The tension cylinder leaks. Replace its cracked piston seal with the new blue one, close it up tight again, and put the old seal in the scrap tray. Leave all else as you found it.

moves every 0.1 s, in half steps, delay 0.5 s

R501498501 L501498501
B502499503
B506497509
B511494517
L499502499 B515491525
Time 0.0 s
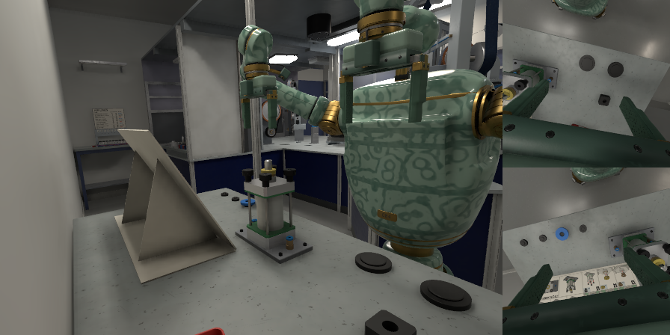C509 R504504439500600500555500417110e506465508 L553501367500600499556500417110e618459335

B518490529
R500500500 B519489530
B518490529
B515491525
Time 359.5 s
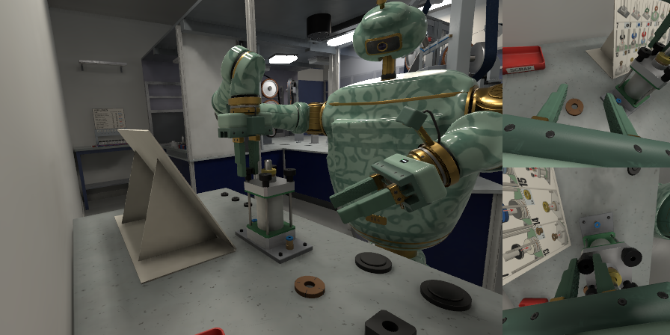C509 R495527394498600500585502552022e483491462 L531532351410543510511500599057e649521324

hold
R500500500500500500500
R501500501500492500500
R501498501500450500500
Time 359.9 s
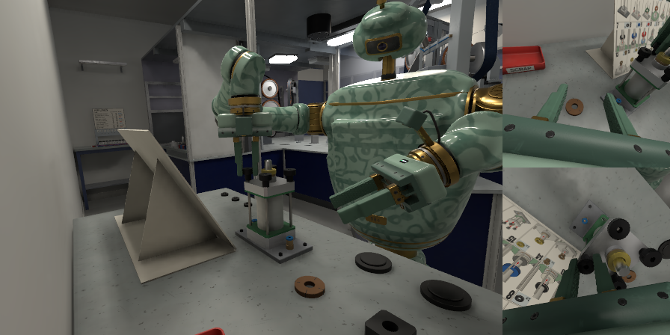C509 R496527394498600500600502490033e483495461 L531532351410543510511500599057e649521324

R500498500501406501500
R500498500501380501500
R501498501500376500500
R501498501500374500500
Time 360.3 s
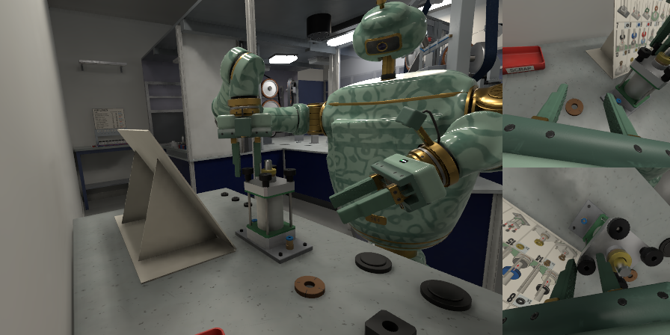C509 R495528394499600499600501490031e483496461 L531532351410543510511500599057e649521324

R500498500499374501500
R500498500500376503500
R500498500500376503500e501484504
R501500501501376501500
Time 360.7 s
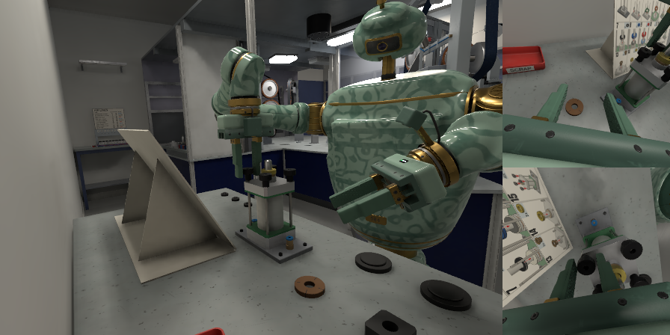C509 R495528394499600500584501554031e483492462 L531532351410543510511500599057e649521324

R501500501500376500500
R501498501500376500500
R501498501500378500500
R500498500501378501500
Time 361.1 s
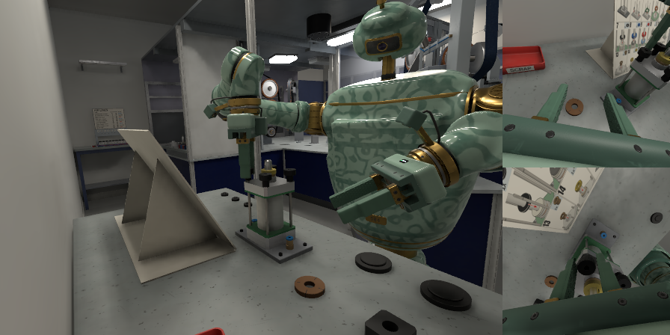C509 R495528394498600500509500600031e483486464 L531532351410543510511500599057e649521324

R500498500501374501500
R500498500500374500500
R501500501500376500500
R501498501499376501500
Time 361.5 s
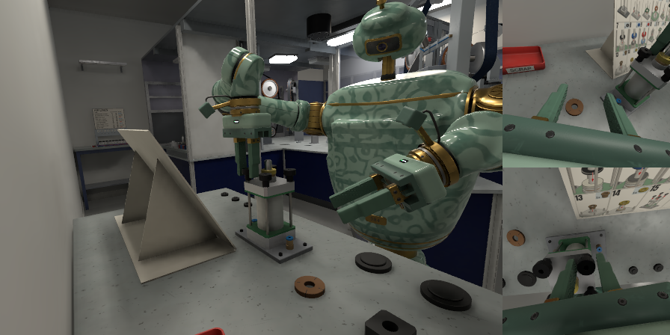C509 R495528395499600499421499562031e484482465 L531532351410543510511500599057e649521324

R501498501501376501500
R500498500501376501500
R500500500501376501500
R501500501500376500500
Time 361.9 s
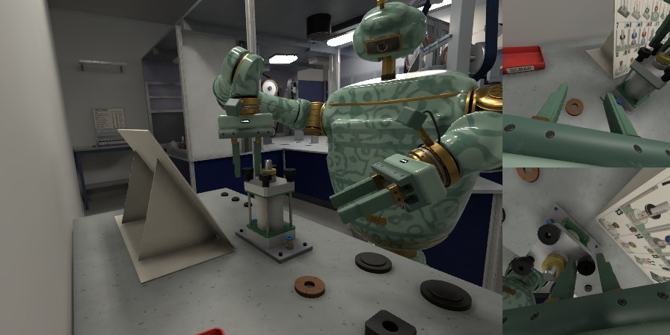C509 R495528394499600500401499488031e484478465 L531532351410543510511500599057e649521324

R501498501500374500500
R501498501501374501500
R500498500501380501500
R500500500501402501500
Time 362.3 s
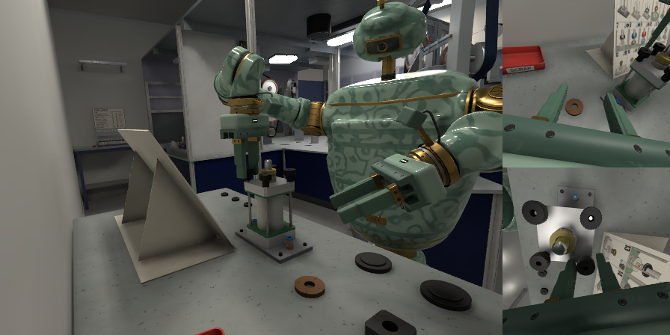C509 R495528394498600500457499410031e486474465 L531533351410543510511500599057e649521324

R501500501500426500469
R501498501500458500500
hold
R501498501500498500500
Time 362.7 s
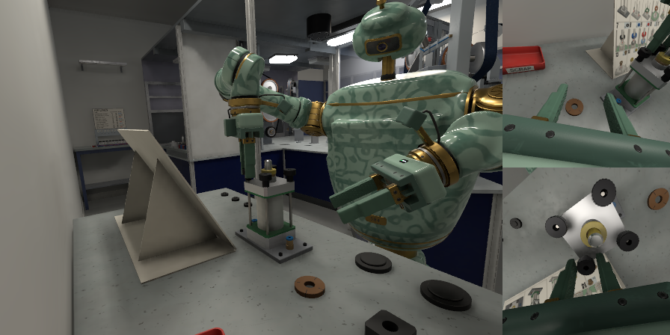C509 R495528394498600499544500410031e486472466 L531532351410543510511500599057e649521324

hold
hold
R501498501500548500500
R501498501500596500500
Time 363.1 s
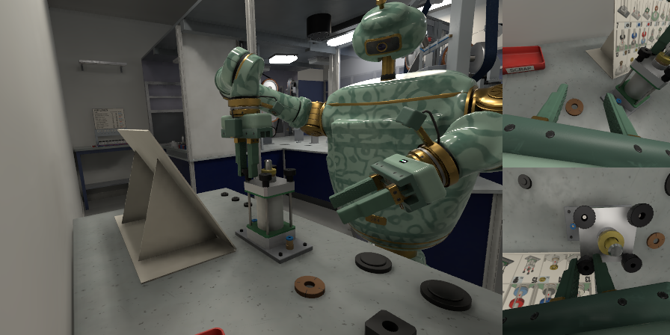C509 R495528394499600499572501431022e487471466 L530533351410543510511500599057e649521324

R501498501499616499500
R501498501499620499500
R501498501499620499500e493518498
R501498501499622499500
R503498500499622499500
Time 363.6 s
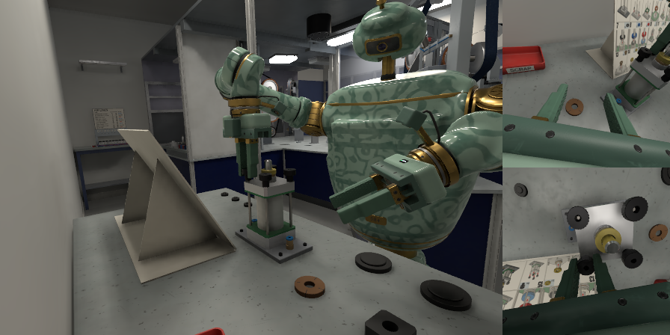C509 R495528394498600499555500417022e487471466 L530532351410543510511500599057e649521324

R501498499497622500500
R501498499497620500500
R501498499496620498500
R500498500497620500500
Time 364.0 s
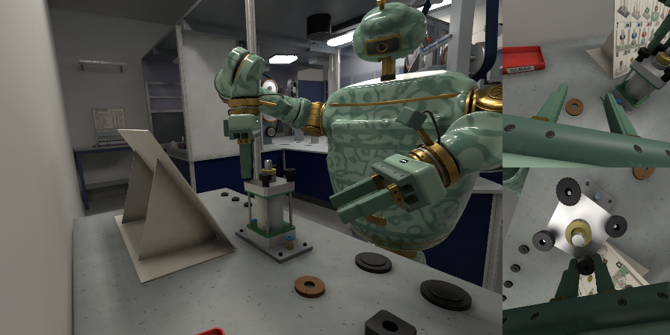C509 R495528395498600500473500404022e486474465 L531533351410543510511500599057e648522324

R500498500497618500500
R500498500497618500500
R500498500497620500500e494522500
R500498500497622500500
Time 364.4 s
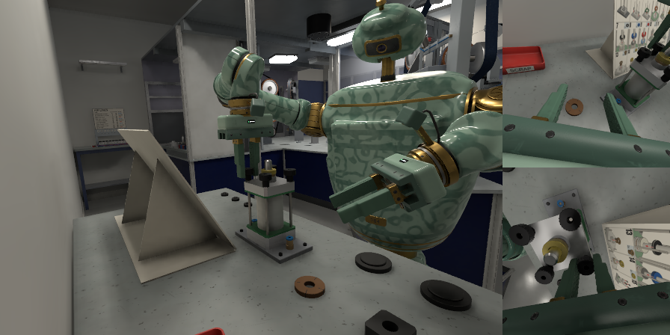C509 R495528395499600501409499459022e485476465 L530532351410543510511500599057e648522323

R500498500497620500500
R500498500497620500500
R500498500499620499500
R500498500499620499500
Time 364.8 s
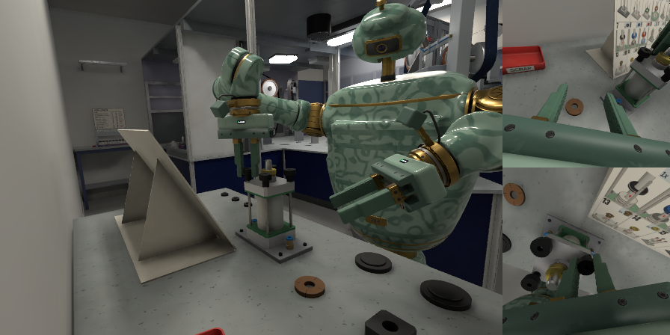C509 R495528395499600500409499542022e484479465 L531532351410543510511500599057e648522323

R500498500499620499500
R500498500499620499500e497528494
R500498500497620500500
R500498500497618500500
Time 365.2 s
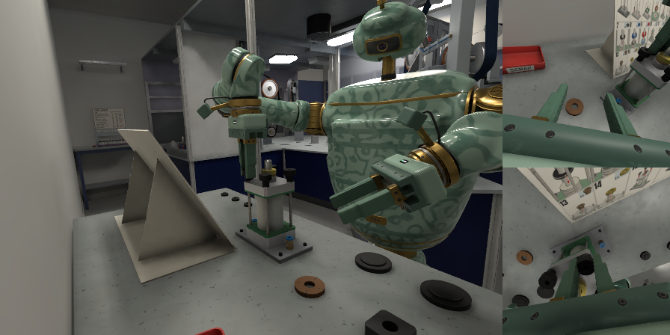C509 R496528395499600500483500599022e483485464 L531533350410543510511500599057e649521324

R500498500497620500500
R499498501497622500500
R499498501497612500500
R501498501497572500500
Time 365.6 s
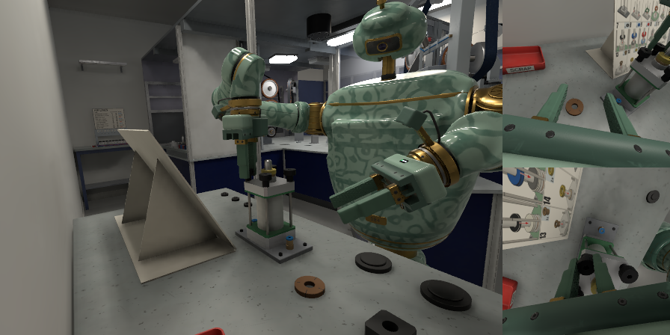C509 R496528394498600500556501583022e483488463 L531532350410543510511500599057e649521324

R501498501497528500510
R501498501499504499509
hold
hold
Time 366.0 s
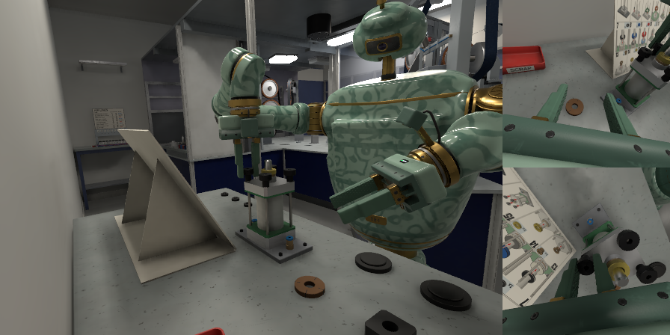C509 R495528394498600500600502503022e483494462 L531533350410543510511500599057e649521324

R500500500500490500500
R500498500499450501500
R501498501500404503500
R501498501501380501500
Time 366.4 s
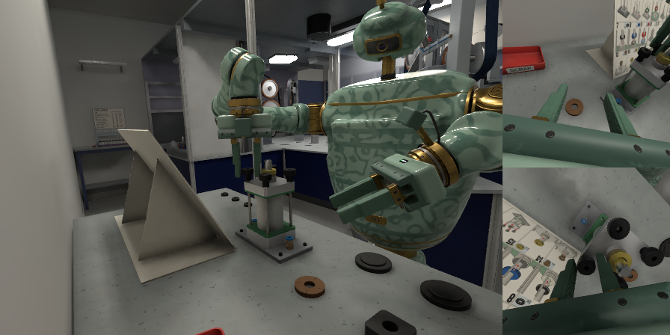C509 R495528395499600500599501490031e483495462 L531532351410543510511500599057e649521324

R501498501501378501500
R500498500500376500500e501480504
R501498501500376500500
R501500501501376501500
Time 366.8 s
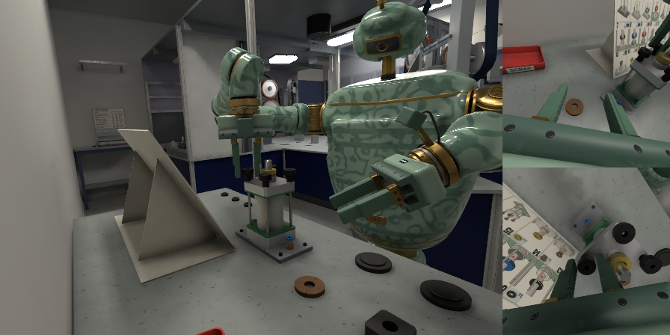C509 R495528394499600499599501514031e482494462 L530533351410543510511500599057e649521324

R501498501500376503500
R500498500499374501500
R500498500500374500500
R501498501501378501500
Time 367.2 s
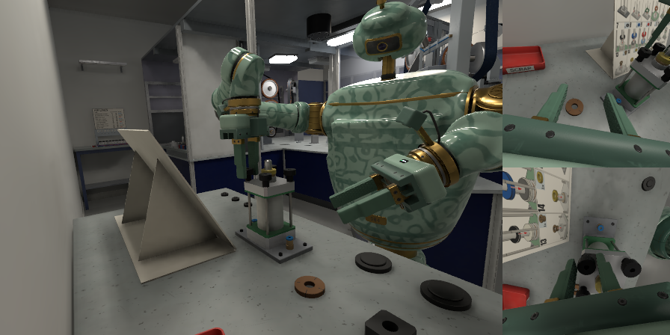C509 R495528394499600500542501591031e483488463 L531532351410543510511500599057e649521324

R501498501501376501500
R501498501500376500500
R500500500500376500500
R500500500500374500500
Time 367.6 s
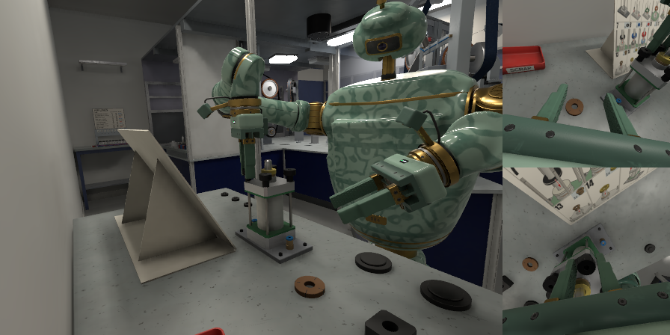C509 R495528394499600500455500589031e483483464 L531533351410543510511500599057e649521324

R500498500501374501500
R501498501501376501500
R501498501500376500500
R501498501500374500500
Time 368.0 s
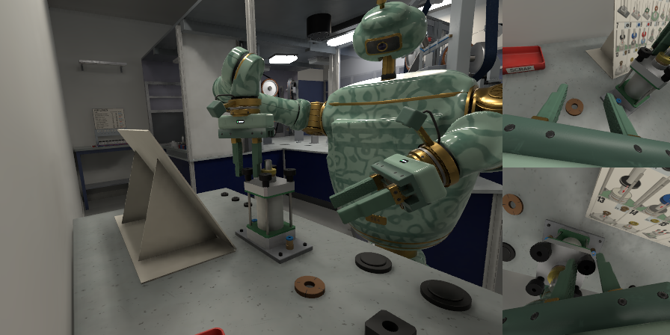C509 R495528395499600500402499521031e484479465 L531532351410543510511500599057e649521324

R501498501500376500500
R500498500500376500500
R500500500501376501500
R500500500501376501500
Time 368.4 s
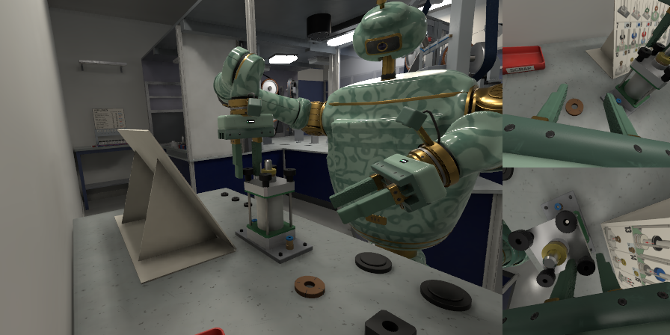C509 R495528394499600500423499436031e485475465 L531532351410543510511500599057e649521324

R501498501501380501500
R501498501500398500500
R501498501500424500469
R499498501500460500500
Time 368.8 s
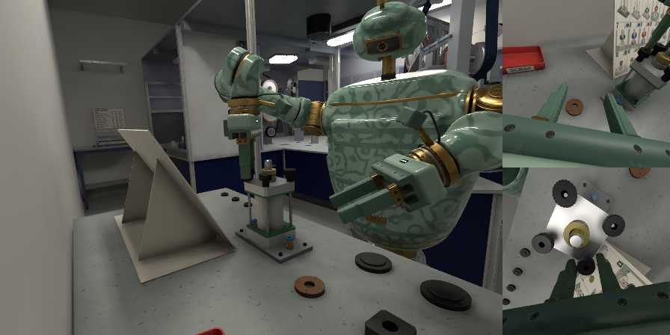C509 R495528394499600500502500400031e486473466 L531532351410543510511500599057e649521324

R501498501
hold
R501498501500500500500
hold
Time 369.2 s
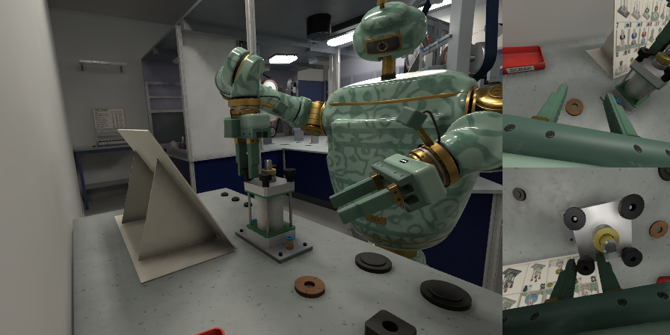C509 R495528395499600499568500427023e487471466 L531532351410543510511500599057e649521324

hold
R501498501500548500500
R501500501500596500500e494514500
R501498501500620500500
R501498501499618499500
R501498501499620499500
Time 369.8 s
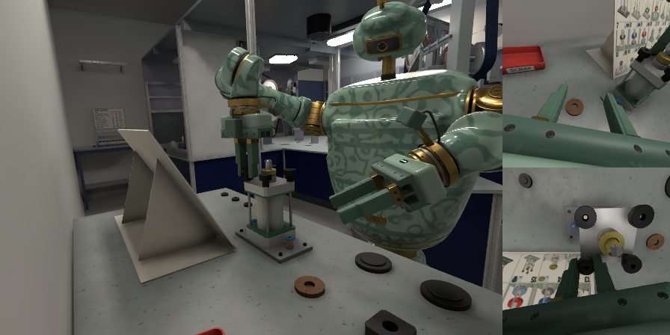C509 R495528394499600499573500431022e487471466 L530533351410543510511500599057e649521324

R501498501499620499500
R500498500497620500500
R501498499497622500500
R501498499497620500500
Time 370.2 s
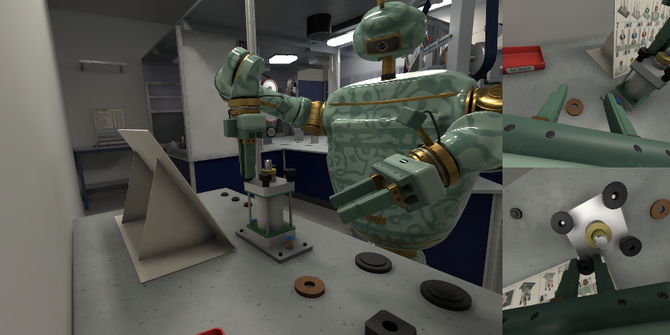C509 R495528395498600500526500404022e486473466 L530533351410543510511500599057e649521324

R500498500497618500500
R500498500497618500500
R500498500497620500500
R500498500497620500500
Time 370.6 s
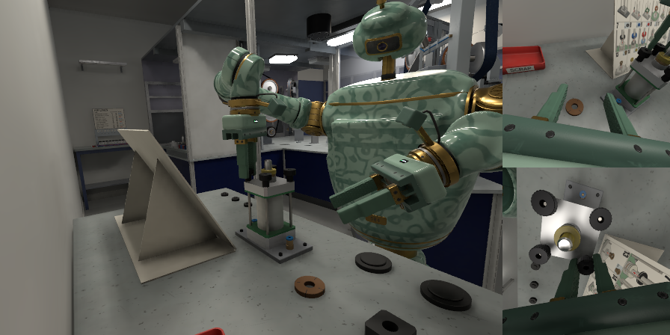C509 R495528395499600500435499424022e485475465 L531532351410543510511500599057e649521324

R500498500497620500500e494522497
R500498500497618500500
R500498500497620500500
R500498500499620499500
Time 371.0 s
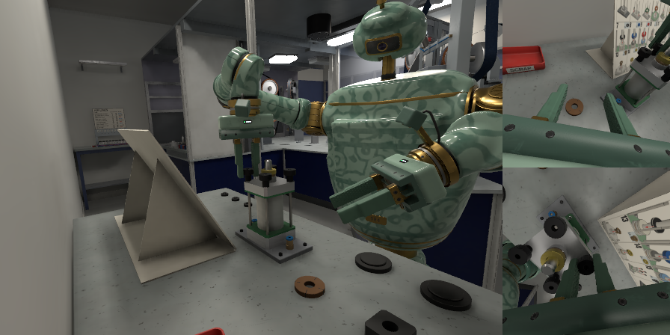C509 R495528395499600501401499490022e485478465 L531532351410543510511500599057e649521324

R500498500499620499500
R500498500499620499500
R500498500499620499500
R500498500499622499500
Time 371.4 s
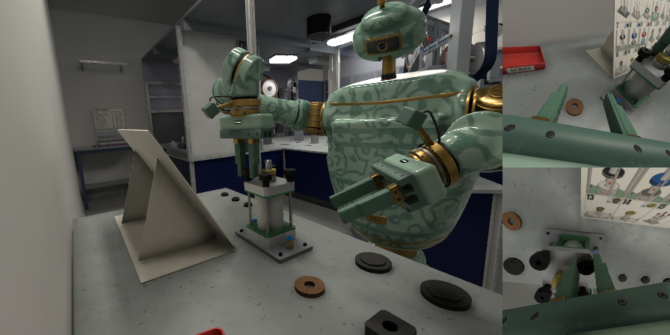C509 R495528395499600500427499568022e484482465 L531532351410543510511500599057e649521324

R500498500497620500500e496530498
R500498500497620500500
R500498500497620500500
R500498500497620500500
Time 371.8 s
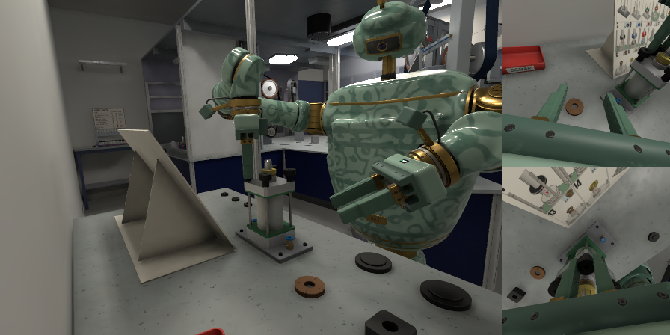C509 R496528395499600500516500599022e483486464 L531533350410543510511500599057e649521324

R500498500497610500500
R501498501497572500500
R501498501497528500510
R501498501499506499509
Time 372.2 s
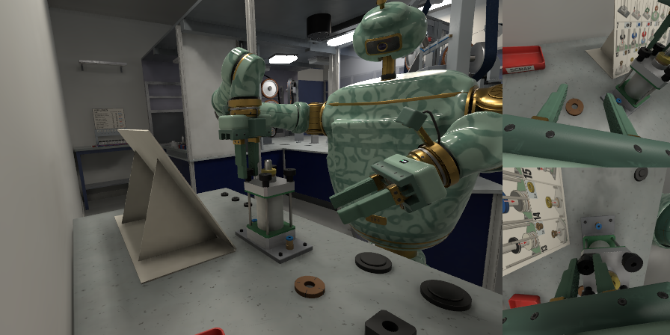C509 R495528394498600500579501561022e483490463 L531533350410543510511500599057e649521324

hold
R500500500500498500500
R500500500500490500500
R501500501500450500500
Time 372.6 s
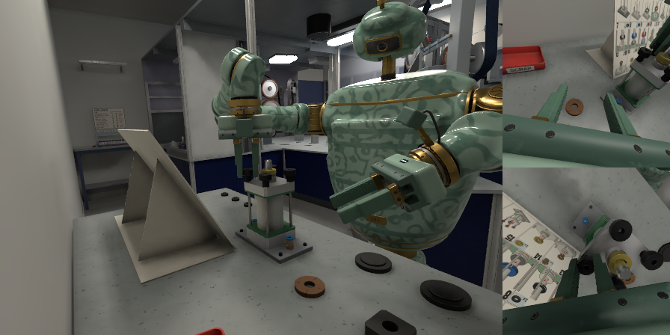C509 R495528394498600500600502492022e483494462 L531532350410543510511500599057e649521324

R501500501500404503500
R501498501500380503500
R501498501501378501500
R500498500500376500500
